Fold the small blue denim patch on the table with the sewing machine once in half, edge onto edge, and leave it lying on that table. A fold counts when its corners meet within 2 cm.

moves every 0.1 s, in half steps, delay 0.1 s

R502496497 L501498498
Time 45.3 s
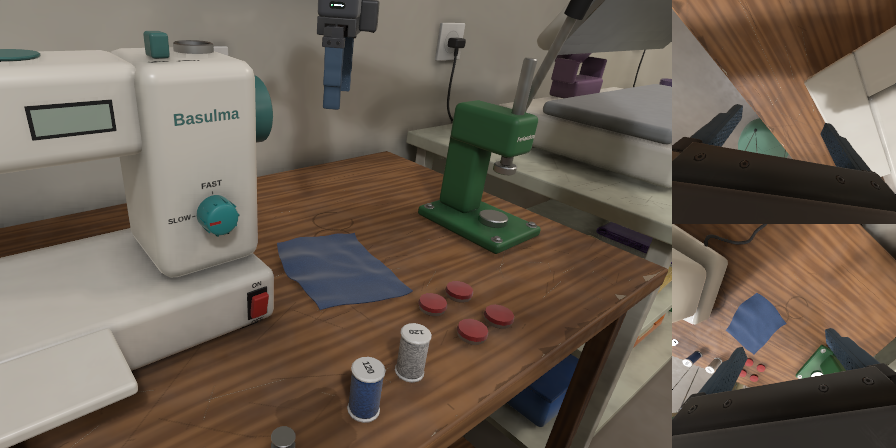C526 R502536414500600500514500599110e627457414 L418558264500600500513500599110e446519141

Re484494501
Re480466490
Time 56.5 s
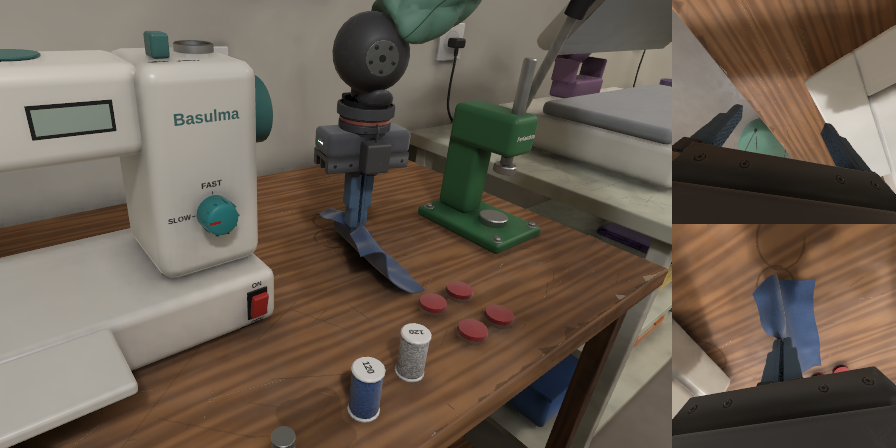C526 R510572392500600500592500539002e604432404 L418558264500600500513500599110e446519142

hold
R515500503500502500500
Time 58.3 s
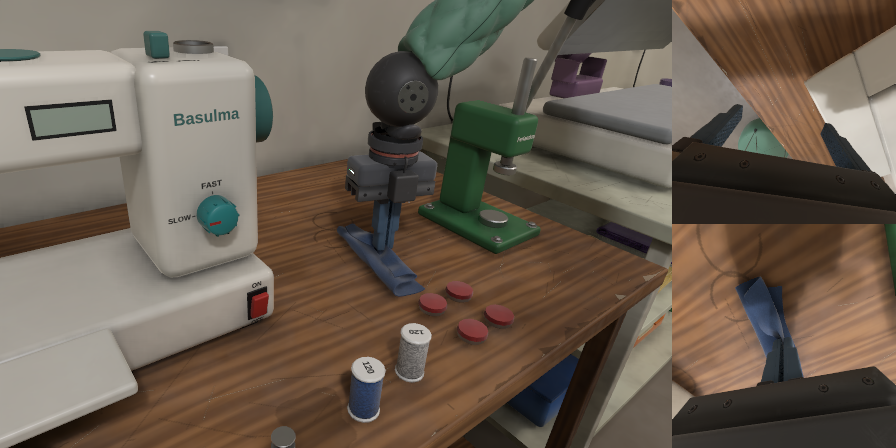C526 R521583396500600500594500534002e605433404 L418558264500600500513500599110e446519142

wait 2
R504496498500500500510
R506496499500500500523
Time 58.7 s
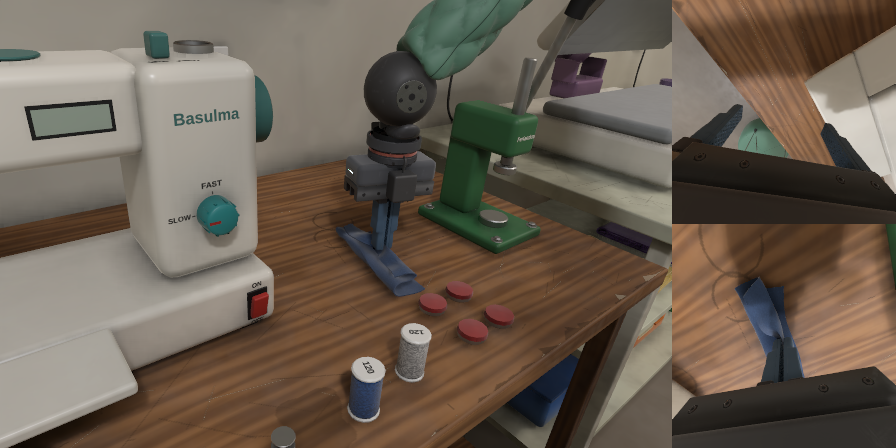C526 R521583396500600500594500534002e605433404 L418558264500600500513500599110e446519142

R507496500
R507494500502500501532
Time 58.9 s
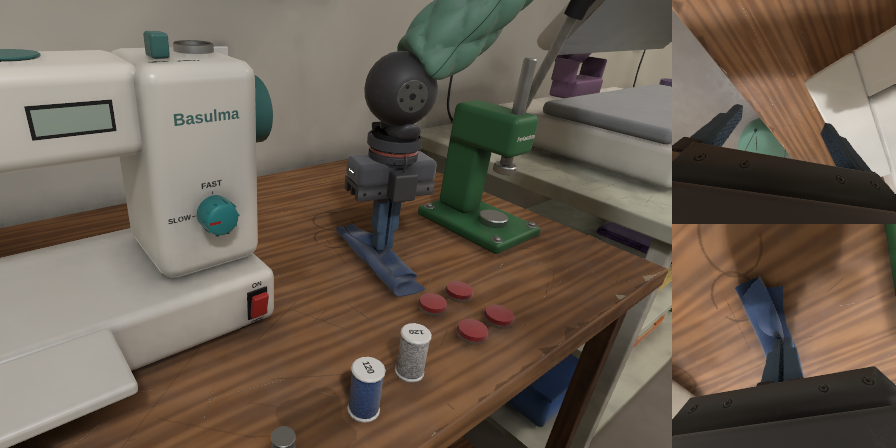C526 R521583396500600500594500534004e605433404 L418558264500600500513500599110e446519142

R507480500
R507462500500500500514
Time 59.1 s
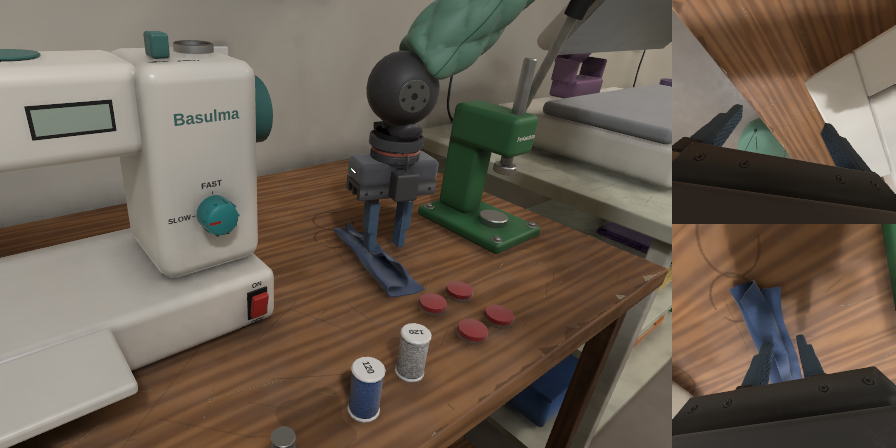C526 R522583397500600500594500534036e606432404 L418558264500600500513500599110e446519142

R504440498
R497426493501500498523
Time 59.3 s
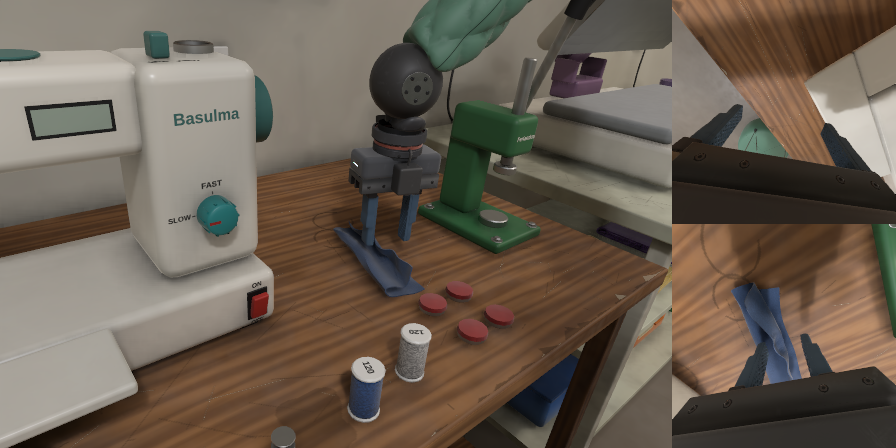C526 R522579397500600500594500534050e608430402 L418558264500600500513500599110e446519141

R490426476
R487436459500500500525
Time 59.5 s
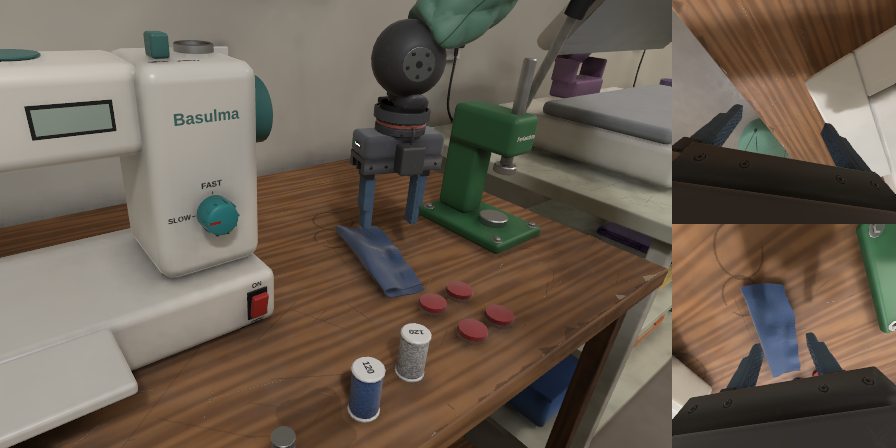C526 R522572396500600500594500534071e612427399 L418558264500600500513500599110e446519141

R484442450
R484444450500500500516e493482483
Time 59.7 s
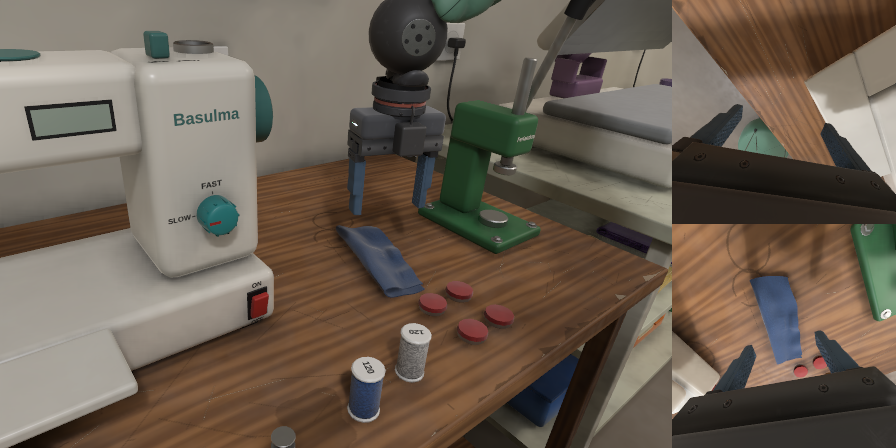C526 R520565393500600500594500534094e614424396 L418558264500600500513500599110e446519141

R487452456e491486489
R491462464e503508507
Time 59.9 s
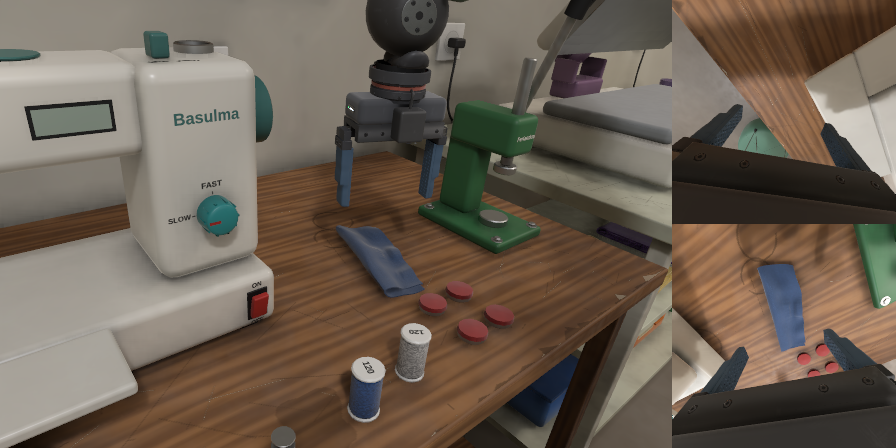C526 R518560388500600500594500534110e614421394 L418558264500600500513500599110e446519142

R497476480e506518516
R500490493
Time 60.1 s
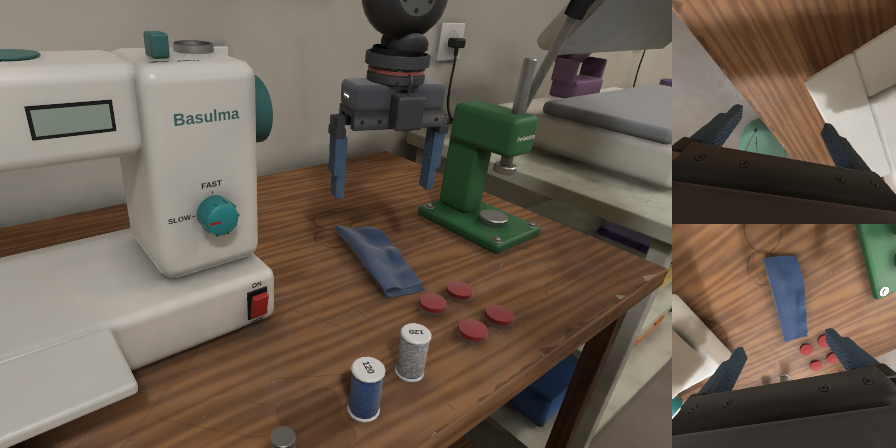C526 R517556384501600501594499534110e616421393 L418558264500600500513500599110e446519142

hold
hold
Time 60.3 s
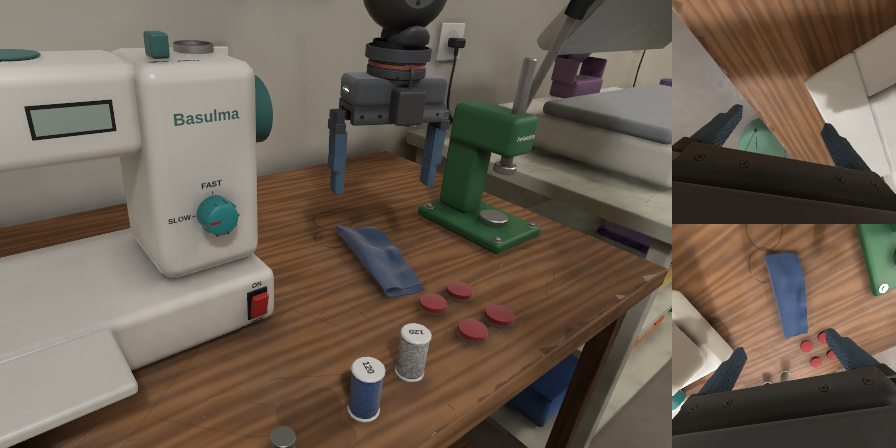C526 R517555383500600500594500534110e617422393 L418558264500600500513500599110e446519142

hold
hold
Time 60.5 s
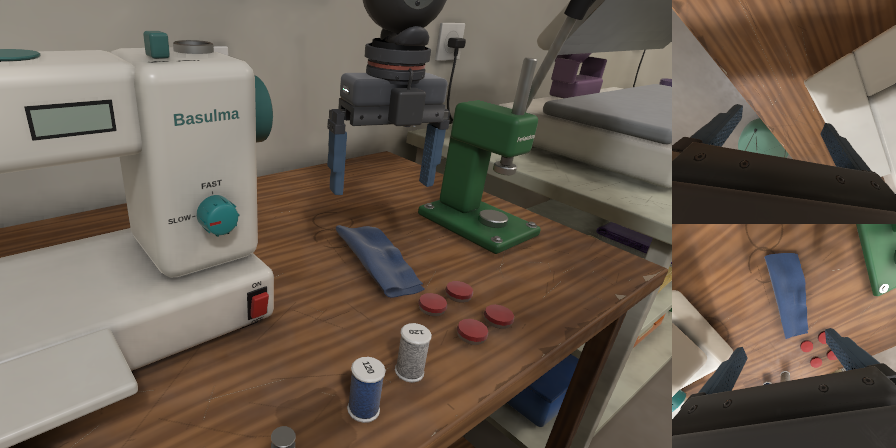C526 R517555383500600500594500534110e617422393 L418558264500600500513500599110e446519142

hold
hold
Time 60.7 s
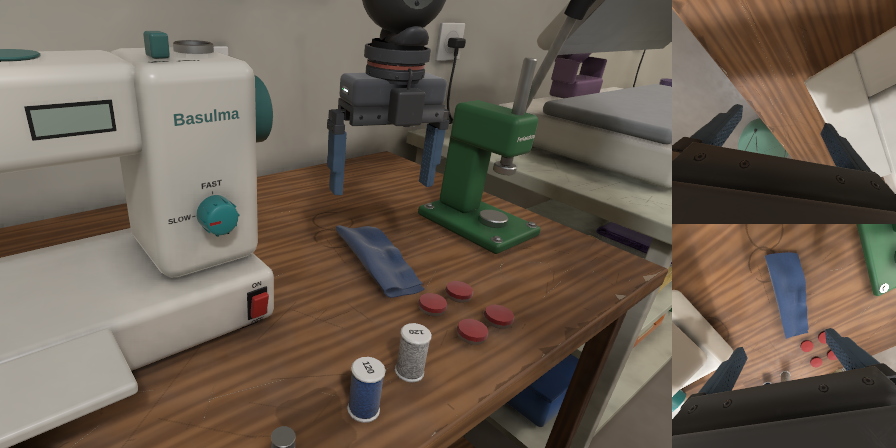C526 R517555383500600500594500534110e617422393 L418558264500600500513500599110e446519142

hold
hold
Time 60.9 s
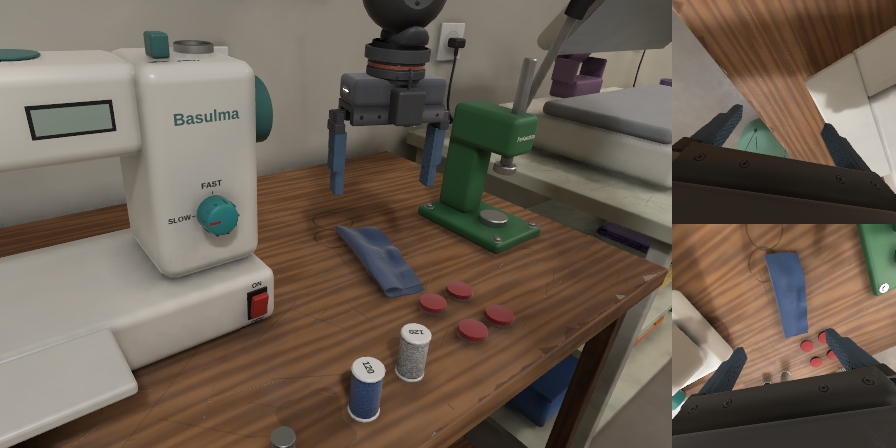C526 R517555383500600500594500534110e617422393 L418558264500600500513500599110e446519142

hold
hold
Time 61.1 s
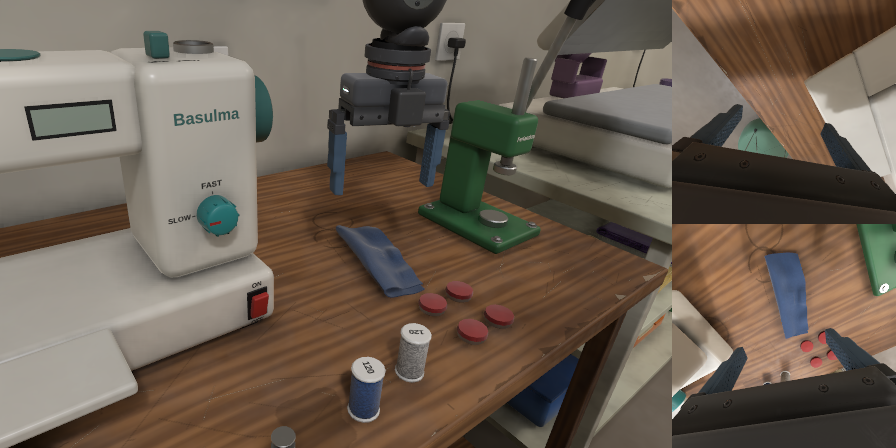C526 R517555383500600500594500534110e617422393 L418558264500600500513500599110e446519142

hold
hold
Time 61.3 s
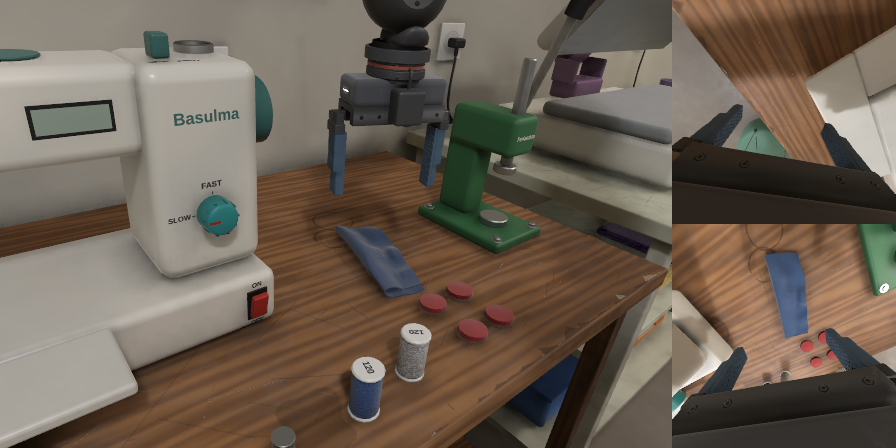C526 R517555383500600500594500534110e617422393 L418558264500600500513500599110e446519142

done
